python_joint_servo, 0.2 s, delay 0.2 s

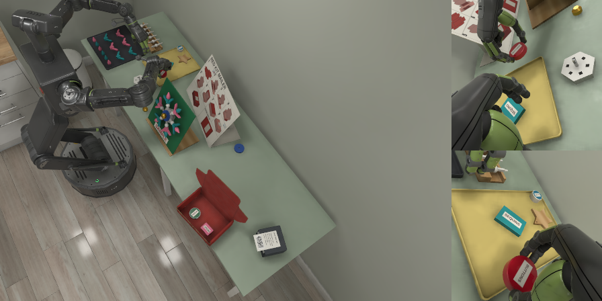R joints 106 37 -116 98 83 -38 29, 546 -98 946, 0 0 -100, 79 61 0, 45, tips 15 16 124, 24 76 125, 6 76 125, -10 43 56, -22 41 51. L joints 91 42 -89 90 111 -60 -34, 513 111 976, 0 0 -100, -23 97 0, 82, tips 15 2 124, 24 -95 125, 6 -95 125, -10 -40 66, -21 -39 59. Torso joints 402. Base. Camera 15 -1303 2444, 33 34 -88, 83 -55 10
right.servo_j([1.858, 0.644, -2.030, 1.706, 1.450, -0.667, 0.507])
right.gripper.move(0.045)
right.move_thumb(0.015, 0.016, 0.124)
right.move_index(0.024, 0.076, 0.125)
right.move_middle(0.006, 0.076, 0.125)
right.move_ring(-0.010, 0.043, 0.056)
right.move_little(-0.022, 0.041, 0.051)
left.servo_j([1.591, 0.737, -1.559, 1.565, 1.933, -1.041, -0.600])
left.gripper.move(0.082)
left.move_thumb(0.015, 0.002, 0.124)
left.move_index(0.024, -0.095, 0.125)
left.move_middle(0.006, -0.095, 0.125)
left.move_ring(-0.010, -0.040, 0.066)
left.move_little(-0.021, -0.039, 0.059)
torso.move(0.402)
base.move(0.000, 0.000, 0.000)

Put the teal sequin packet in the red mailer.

right.servo_j([1.847, 0.738, -1.951, 1.711, 1.750, -0.705, -0.005])
right.gripper.move(0.030)
right.move_thumb(0.016, 0.030, 0.122)
right.move_index(0.023, 0.069, 0.124)
right.move_middle(0.006, 0.068, 0.124)
right.move_ring(-0.010, 0.044, 0.056)
right.move_little(-0.021, 0.041, 0.051)
left.servo_j([1.591, 0.586, -1.600, 1.400, 1.829, -0.950, -0.409])
left.gripper.move(0.084)
left.move_thumb(0.015, 0.003, 0.124)
left.move_index(0.024, -0.096, 0.125)
left.move_middle(0.006, -0.096, 0.125)
torso.move(0.403)
